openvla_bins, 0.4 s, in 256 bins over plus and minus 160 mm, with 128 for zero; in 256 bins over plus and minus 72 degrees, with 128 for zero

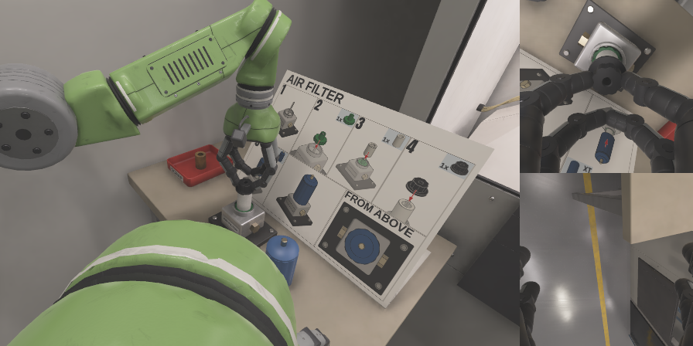R 19 227 273, 19 66 73, 76 -57 31, 126, tips 18 -74 147, 18 74 147, -18 74 147, -18 -74 147. L -22 6 564, -8 81 58, -96 -22 17, 20, tips 19 18 146, 18 -18 146, -18 -6 142, -18 6 142. Base. Camera 1338, 8 -81 -58

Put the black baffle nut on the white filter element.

128 128 128 128 128 128 255 128 128 128 128 128 128 128 128 128 128 128 128 137 134 122 121 198 179 10 128 128 128 128 128 128 128 128 128 128 128 128 128 128 128
